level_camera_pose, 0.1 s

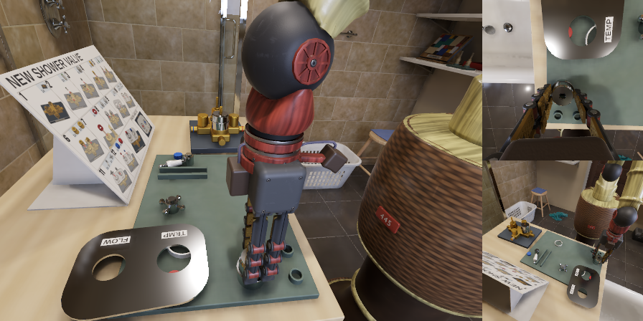R 44 304 241, 0 100 0, -22 0 98, 43. Camera 372, 4 51 86, 100 -8 0
R511576310500600500478500598043

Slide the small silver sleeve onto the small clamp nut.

R511573310500600500478500598037
